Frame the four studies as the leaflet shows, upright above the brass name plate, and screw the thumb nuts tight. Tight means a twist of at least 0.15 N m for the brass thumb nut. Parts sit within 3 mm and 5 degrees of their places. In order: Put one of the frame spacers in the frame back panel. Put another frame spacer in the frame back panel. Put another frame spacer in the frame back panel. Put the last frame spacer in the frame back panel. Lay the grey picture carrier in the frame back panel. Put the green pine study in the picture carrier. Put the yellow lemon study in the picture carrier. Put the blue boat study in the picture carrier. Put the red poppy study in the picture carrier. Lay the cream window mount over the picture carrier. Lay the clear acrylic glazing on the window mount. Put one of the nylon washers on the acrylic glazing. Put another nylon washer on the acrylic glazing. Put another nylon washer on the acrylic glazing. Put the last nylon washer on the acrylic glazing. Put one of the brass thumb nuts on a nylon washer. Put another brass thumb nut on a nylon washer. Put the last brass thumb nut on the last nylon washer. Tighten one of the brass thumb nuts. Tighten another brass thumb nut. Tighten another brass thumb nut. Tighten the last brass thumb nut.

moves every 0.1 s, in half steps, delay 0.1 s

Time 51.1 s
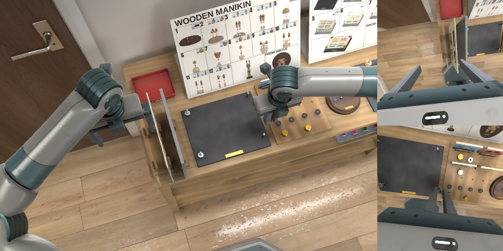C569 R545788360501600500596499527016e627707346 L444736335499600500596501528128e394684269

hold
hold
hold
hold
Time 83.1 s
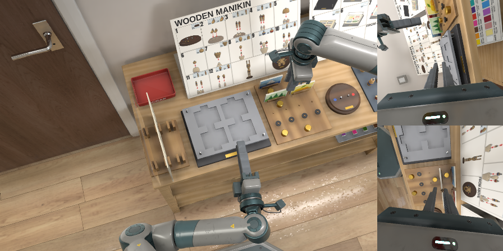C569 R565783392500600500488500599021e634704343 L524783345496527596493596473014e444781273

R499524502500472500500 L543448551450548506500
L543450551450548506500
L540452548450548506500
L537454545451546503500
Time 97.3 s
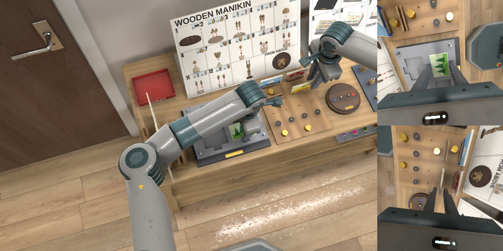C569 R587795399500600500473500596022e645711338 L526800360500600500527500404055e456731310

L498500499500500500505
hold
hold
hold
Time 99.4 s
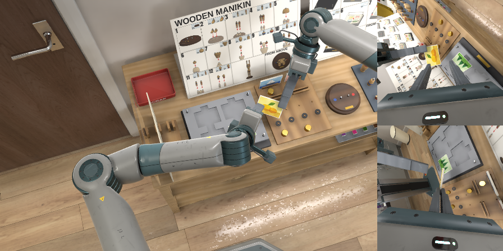C569 R553771367474578443528562573004e631709344 L535769360532573561467569435060e431724302

R464498480480520503500 L506496501504504499500
hold
hold
hold
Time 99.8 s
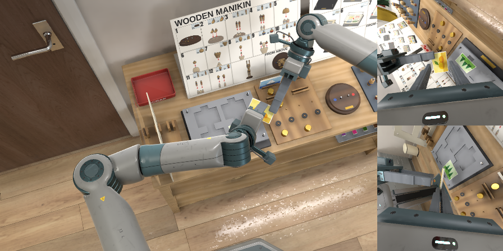C569 R548771364466571438535571562004e629713345 L537769361534571562466571438060e431725302

hold
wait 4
L502510510500500498508
R498498499 L507520523
L513528528
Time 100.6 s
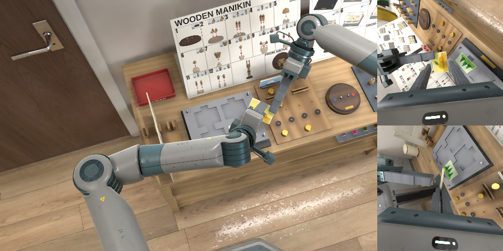C569 R548771364466571438535571562004e629714344 L537769362534571562466571438067e431725302

L512526526
L510518516
hold
hold
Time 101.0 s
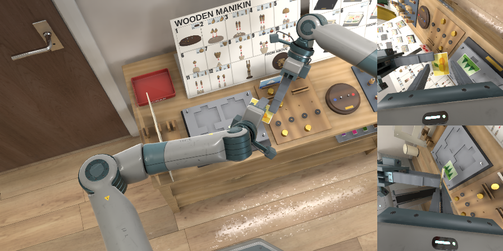C569 R547772365466571438535571562004e629714345 L539774366535571562466571438068e433728303

hold
hold
L498498499500498500479
hold
hold
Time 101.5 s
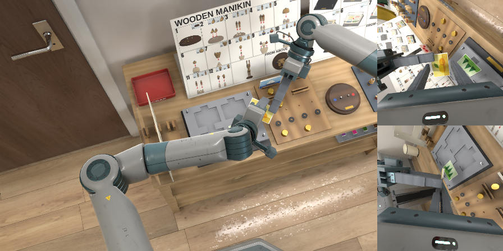C569 R547771364466571438535571562004e629714345 L539774366534571562466571438056e434728303

hold
hold
hold
R499498496500500500518
hold
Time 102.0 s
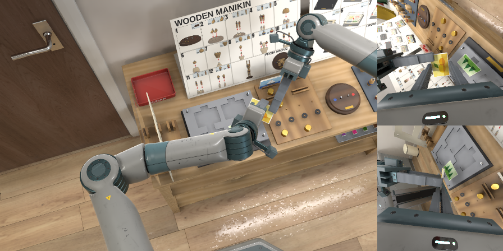C569 R547771364466571438535571562022e629714345 L539774367534571562466571438055e434728303

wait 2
L499498496
hold
R503490503 L493502496498498499500
R510478516 L482512492494494499500
R517474535508494500500 L462520495486486501500
R523482554520482497500 L441524502474476504500
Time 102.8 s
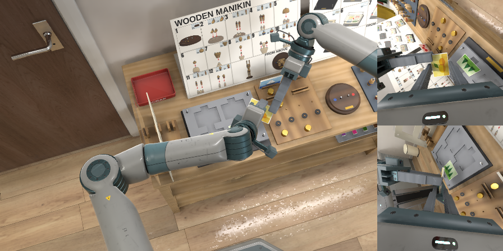C569 R548771365466571438535571562022e629713345 L538775366534571561467570437055e434728303

R527500572534468496500e446470517 L420524511462464505500
R530520583546456493500e440470516 L408524518452456507500
R530534592554450493500e444468515 L400524520448452506500
R531540597560446492500 L396522521446450507500
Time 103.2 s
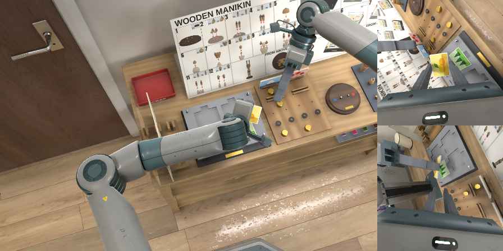C569 R552770376475580445526560575022e623709347 L527779368523582552478557421055e432726303

R532542599562444492500 L395524517446450507500
R530540602564442491500 L397522516444448507500
R527540596560444492500 L405524514447450509500
R523542587556450493500 L418530509450454508500
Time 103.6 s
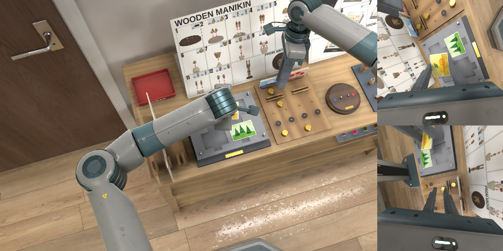C569 R557777392491594468502532595022e618705348 L511783371508595529501529404055e434721304

R516542568548458495500 L441536504458462506500
R511542545538466495500 L463542499468470505500
R506534523526476496500 L483536496479480505500
L491522496490488502500
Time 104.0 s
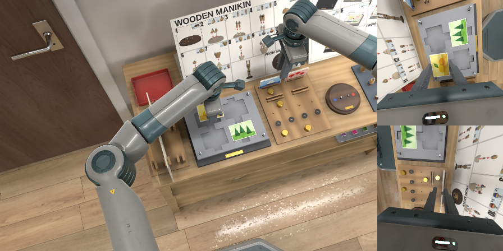C569 R560784404499600493478506597022e620705347 L500789373501600505523505403055e440721307

R500508502 L497508497496494501500
Re494500501 L497502497
Le505498503
hold
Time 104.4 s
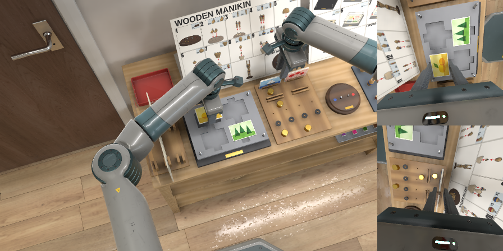C569 R560787405500600499472501596022e621706347 L499792372500600500528500404055e442723308

hold
hold
hold
hold
R500516498502500500500 L497506497499500494500
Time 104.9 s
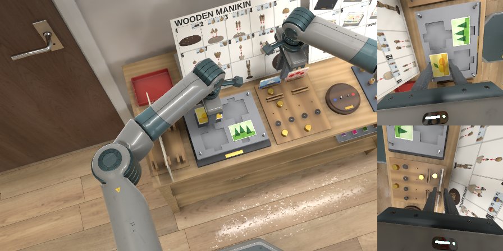C569 R560787405500600499472501596022e621705347 L499792372500600500528500404055e442722308

R501534498 L497514495495502489500
R501544496 L494522493492502483500
R499542496 L496522493492502483500
R500528498 L497520495495500487500
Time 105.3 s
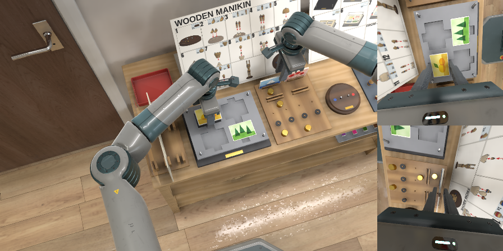C569 R561792405500600500472500596022e621708347 L498795372506600497527496404055e441724307

L499516496
L498510499
L498506500
L498504500
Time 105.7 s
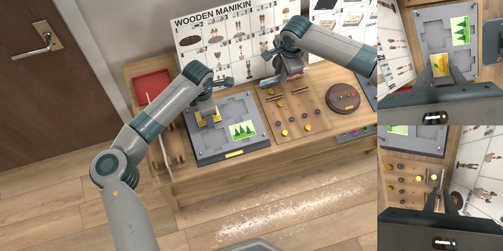C569 R561795405500600500472500596022e621710347 L498798372510599496527493404055e440727306

L498504500
L495502497
hold
L495500495500500502500
